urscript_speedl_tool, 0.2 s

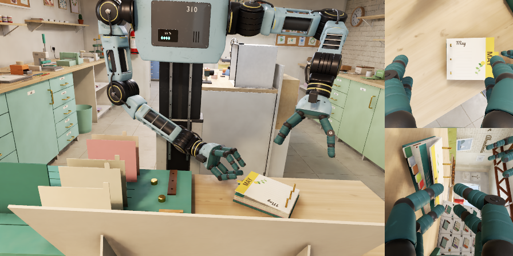R 151 378 709, 74 11 -67, 11 -99 -5, 13, tips 19 -15 131, 19 14 131, -19 14 131, -19 -14 131. L 306 261 636, -23 91 -36, -84 0 54, 112, tips 18 66 131, 19 -66 131, -19 -66 131, -19 66 131. Base. Camera 441, 1 33 94, 100 -4 0

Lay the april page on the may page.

speedl(in_tool([-0.029, 0.027, -0.082, 0.05, 0.13, -0.13]), a=5) # right
rq_move(227) # right
set_thumb([0.000, 0.000, 0.000]) # right
set_index([0.000, 0.000, 0.000]) # right
set_middle([0.000, 0.000, 0.000]) # right
set_ring([0.000, 0.000, 0.000]) # right
speedl(in_tool([0.000, 0.000, 0.000, 0.00, 0.00, 0.00]), a=5) # left
rq_move(0) # left
set_thumb([0.000, 0.000, 0.000]) # left
set_index([0.000, 0.000, 0.000]) # left
set_middle([0.000, 0.000, 0.000]) # left
set_ring([0.000, 0.000, 0.000]) # left
set_base([0.000, 0.000, 0.00])
